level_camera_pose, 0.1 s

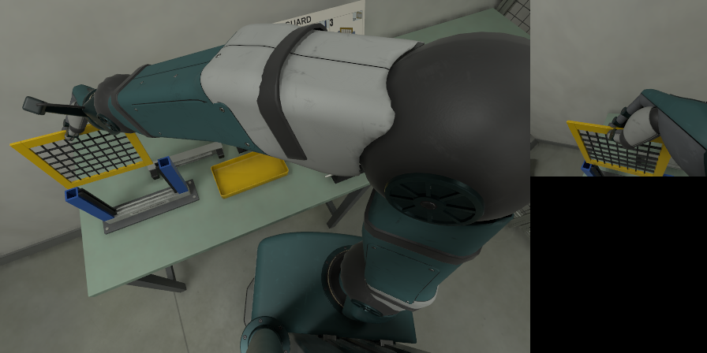R -368 403 298, -70 68 -24, -27 6 96, 0, tips 16 37 124, 22 51 126, 5 53 125. Base. Camera 800, 0 90 45, 100 0 0
R408601325430568476473506596000t500500500i500500500m500500500 B500500500

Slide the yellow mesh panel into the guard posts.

R408601324t504519492i499493497m500495497
